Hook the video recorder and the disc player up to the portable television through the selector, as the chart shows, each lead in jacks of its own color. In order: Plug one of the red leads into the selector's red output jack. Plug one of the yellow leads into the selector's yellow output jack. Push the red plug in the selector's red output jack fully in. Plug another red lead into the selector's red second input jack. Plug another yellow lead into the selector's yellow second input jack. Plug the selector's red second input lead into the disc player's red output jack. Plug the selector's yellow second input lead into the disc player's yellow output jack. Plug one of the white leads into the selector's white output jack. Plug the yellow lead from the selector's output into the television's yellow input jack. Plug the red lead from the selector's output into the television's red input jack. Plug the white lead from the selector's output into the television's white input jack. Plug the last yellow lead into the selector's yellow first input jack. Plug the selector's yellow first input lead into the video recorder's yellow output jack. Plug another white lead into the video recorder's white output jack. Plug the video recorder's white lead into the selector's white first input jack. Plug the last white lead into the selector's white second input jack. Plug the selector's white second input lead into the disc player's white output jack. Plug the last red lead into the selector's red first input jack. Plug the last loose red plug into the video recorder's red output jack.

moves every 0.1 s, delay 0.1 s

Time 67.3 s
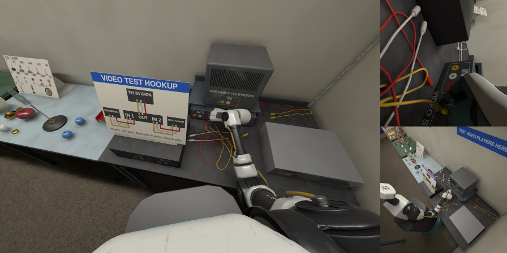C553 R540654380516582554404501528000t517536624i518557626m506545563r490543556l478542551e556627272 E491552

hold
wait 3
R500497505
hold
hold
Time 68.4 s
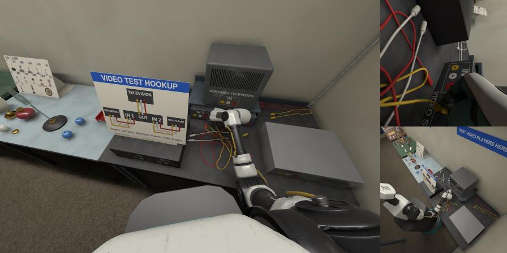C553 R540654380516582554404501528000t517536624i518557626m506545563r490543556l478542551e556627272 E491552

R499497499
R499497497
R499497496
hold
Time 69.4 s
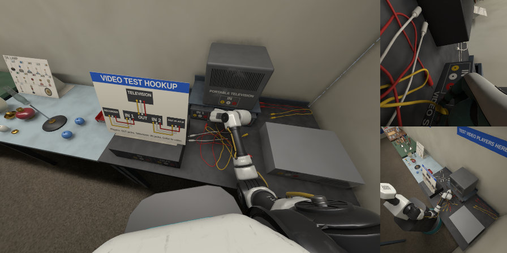C553 R540654378516582555404501528002t515535625i517559626m506545563r490543556l478542551e556628270 E491552

Rt500493499i499507499m500500502r500498504l501498502
Rt500495500i498505499m500498507r500499504l500499503
Rt500498500i498502499m500499509r500498507l501498505
Ri499500500m500498505r500500504l500499504
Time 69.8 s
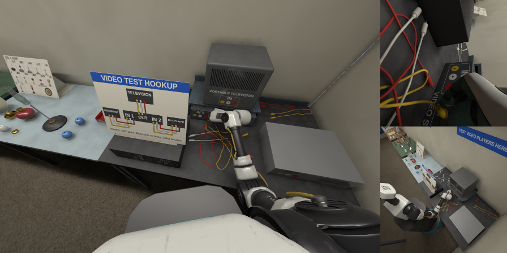C553 R540654378516582555404501528012t515528624i516565625m507544566r490542559l478540553e556628270 E491552

Rm500500502r500500503l500500502
Rm500500502r500500502l500500502
Rr500500502
Rr500500502l500500502
Rm500501502r500499501
R499496498r500499501l501500501
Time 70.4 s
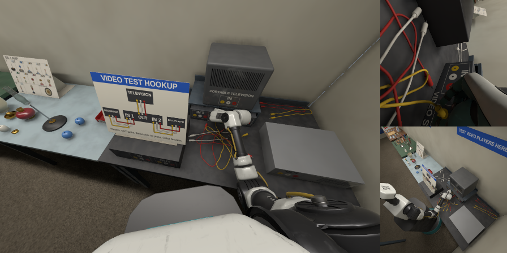C553 R540654378516582555404501528011t515528624i515566625m507543573r490541565l478540559e556628270 E491552

R499491497
R499486496
R499482494
R503482493501499500500
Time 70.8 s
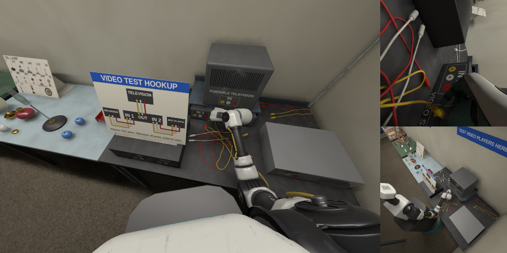C553 R540651377516582555404501528012t515528624i515566625m507544574r490540566l479540559e556628270 E491552

R510485491502498499500
R517490492503497499500
R521494493504497499500
R522497494505497499500
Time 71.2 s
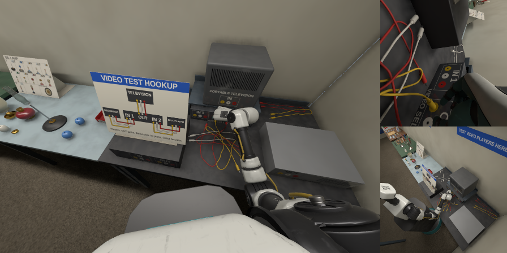C553 R544646375515580558403501525012t515528624i515566625m507544574r490540566l479540559e562627268 E491552

R522499493505497499500
R521503494504497499500
R519508497504497499500
R512513500
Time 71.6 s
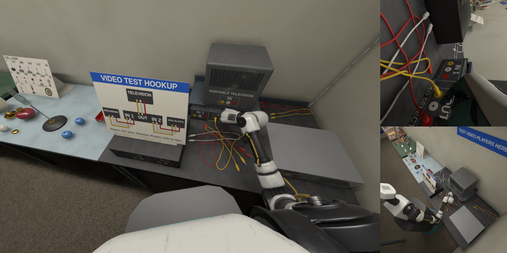C553 R553646373514576563402501521012t515528624i515566625m507544574r490540566l479540559e575624263 E491552

R505515502
R500513503
R499510502
R500506501
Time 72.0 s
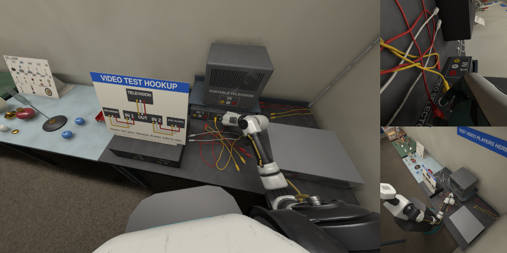C553 R555652374514575565402501520012t515528624i515566625m507544574r490540566l479540559e577624261 E491552

hold
hold
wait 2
R499499500
R499501500
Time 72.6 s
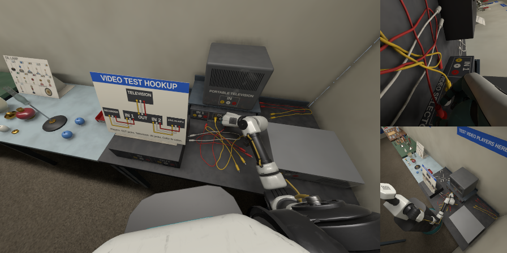C553 R556654374514575565402500520012t515528624i515566625m507544574r490540566l479540559e577624262 E491552

hold
hold
hold
Rt500505500i500495500
hold
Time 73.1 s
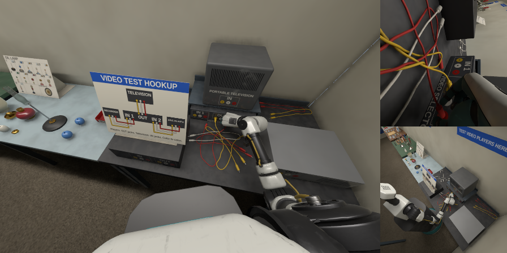C553 R556654374514575565402500520012t515528624i515566625m507544574r490540566l479540559e577624262 E491552

Rt500505500i500495500
Rt500504500i501495500
Rt500504500i501495500
Rt500502500i500498500
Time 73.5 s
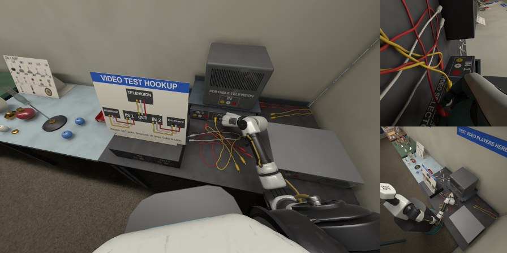C553 R556654374514575565402501520003t515534624i516560626m507544574r490540566l479540559e577624262 E491552

Rt500504498i500496498m500500499
Rt500508497i501491497m500500497r500500497l500500498
Rt501510497i502490497
Ri502490497m500500497r500500497l500500497
Rm500500497r500500497
Rm500500497r500500497l501500498
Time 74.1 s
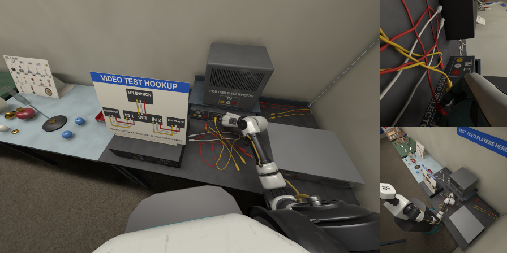C553 R556654374514575565402501520000t515535624i516558626m507544571r490540563l479540557e577624262 E491552

Rm500500497r500500497l501501498
hold
R499498500t502514495i502486494m500500497r500501497l500500498
R499498501t502517494i503483493m500500497l500500498
R499498502i503483493m500500497l500500498
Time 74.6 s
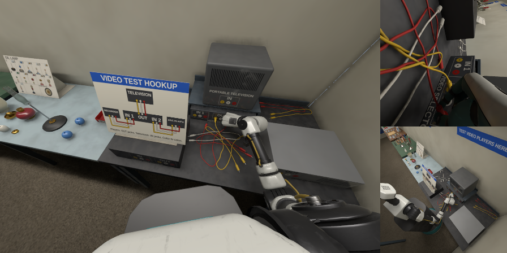C553 R556654374514575565402501520000t515536624i516558625m507544567r491540559l479540554e577624262 E491552

R499497503m500500497r499501499
R500497504t501517494m500501498r499501499l500501499
R500497505
R500497506
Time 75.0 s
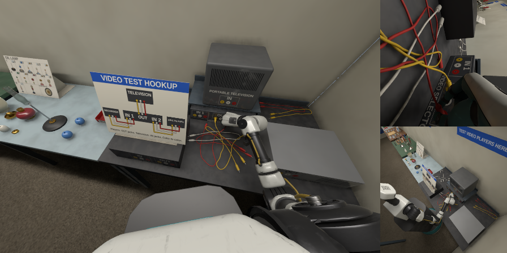C553 R556654375514575564402501520000t517536624i518557625m507544563r490541557l479541552e576624263 E491552

R500498507r500502499l500501499
R501498507
R501499508501500500500
R501498507
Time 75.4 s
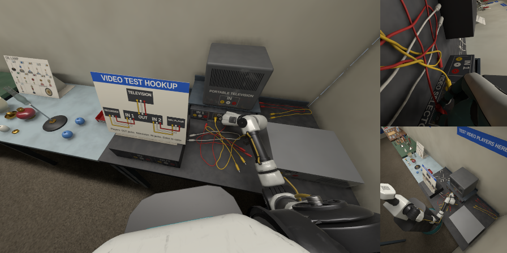C553 R556654376513576564402500520000t518536624i518557625m507545563r490543556l478542551e576624264 E491552

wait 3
R500499505
hold
hold
R500499504
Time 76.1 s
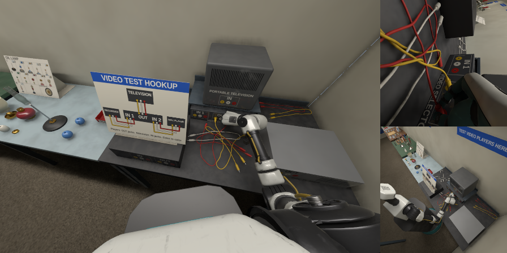C553 R556654377513575564402500520000t518536624i518557625m507545563r490543556l478542551e576624265 E491552

R500499502
R500499501
R499499499
R499498498
R499499497
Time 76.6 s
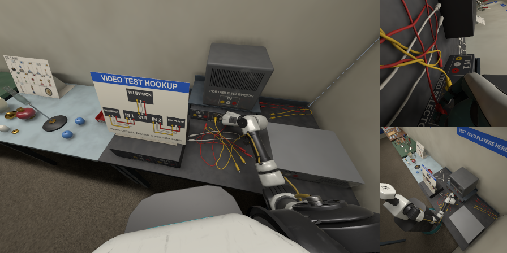C553 R556654376513575565402500520000t517536624i518557625m507545563r490543556l478542551e576624264 E491552

R499499497
hold
hold
Rt501509497i500491497
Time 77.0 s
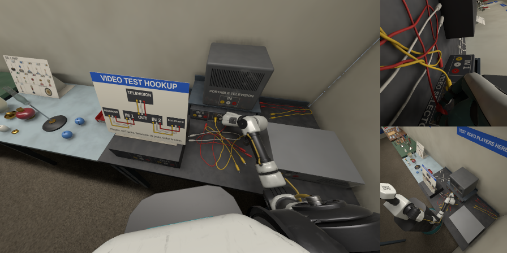C553 R556654375513575565402500520000t516536624i518557625m507545563r490543556l478542551e576624262 E491552

Rt501500500i500499500
Rt500498500i500502500
R499498498t500496500i500504500
Rt500495500i500505500m500499503r500499502l500499501
Ri499504500m500499506r500500504l501497503
Ri498502500m500500506r500499504l500499504
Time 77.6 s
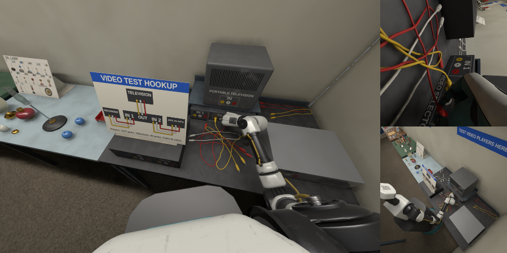C553 R556654375513575565402500520007t516532624i517562626m507545564r490543556l478542551e577624262 E491552

Ri498501500m499500506r500497504l500499503
Rm499500502r500497504l500499505
Rm500500502r500499505
Rm500500502l501500504
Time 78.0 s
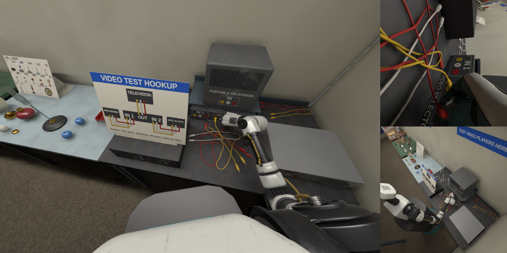C553 R556654375513575565402500520010t516529624i515565626m506544571r490540562l478539556e577624262 E491552

Rr500500502
Rm500500502r500500501
R499497499m500500502
R498490496
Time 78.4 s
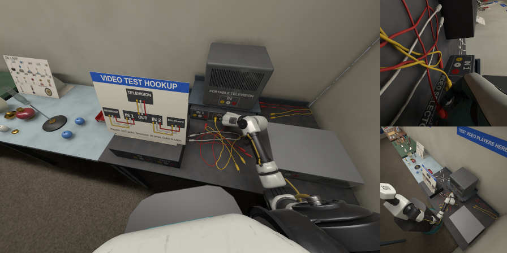C553 R556654375513575565402500520010t516529624i515565626m506544573r490540566l479539560e577624262 E491552

R497481492
R497471487
R499466484500502500500
R508469481501507499500
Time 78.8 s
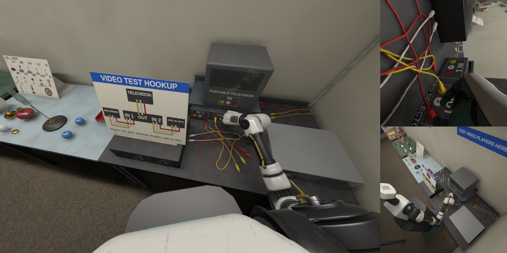C553 R555646372514575565402500520010t516529624i515565626m506544574r490540566l479539560e579623261 E491552

R516476479501513499500
R521484480501516500500
R522489483501516500500
R524494484501516499500
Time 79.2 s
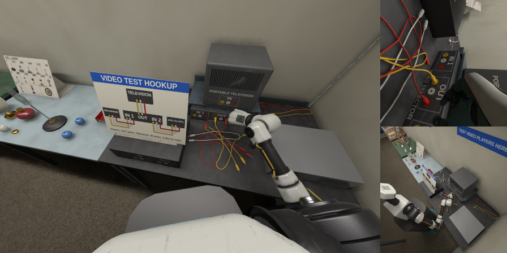C553 R562638364525574562407500537010t516529624i515565626m506544574r490540566l479539560e589619253 E491552

R525496484501517499500
R525495483501517499500
R525494483501517499500
R525493484501517498500
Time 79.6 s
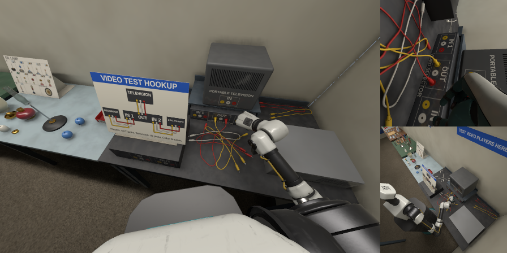C553 R573636357539573556418501557010t516529624i515565626m506544574r490540566l479539560e597613244 E491552

R525494485501517498500
R522494487501515499500
R518496489501513499500
R514497492501510499500
